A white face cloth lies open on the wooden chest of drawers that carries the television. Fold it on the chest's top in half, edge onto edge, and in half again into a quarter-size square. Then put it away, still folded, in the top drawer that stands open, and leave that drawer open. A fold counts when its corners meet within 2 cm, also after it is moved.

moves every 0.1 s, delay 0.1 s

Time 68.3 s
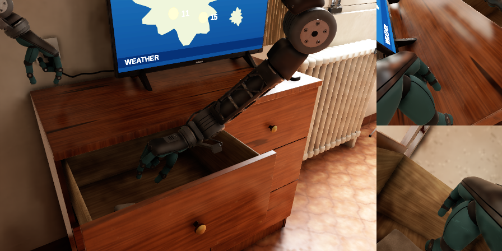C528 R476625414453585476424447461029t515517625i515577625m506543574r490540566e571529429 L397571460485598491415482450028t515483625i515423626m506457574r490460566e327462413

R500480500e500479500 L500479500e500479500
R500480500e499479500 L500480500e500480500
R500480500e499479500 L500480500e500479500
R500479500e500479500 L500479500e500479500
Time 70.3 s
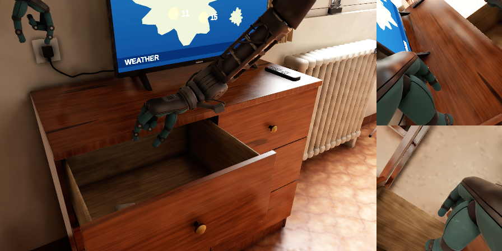C528 R477598414453585476424447461029t515517625i515577625m506543574r490540566e569500428 L397544460485598491415482450028t515483625i515423626m506457574r490460566e327435414

hold
hold
hold
hold
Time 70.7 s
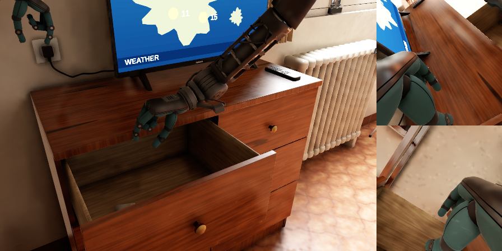C528 R476598414453585476424447461029t515517625i515577625m506543574r490540566e569500428 L397544460485598491415482450028t515483625i515423626m506457574r490460566e327434414

done
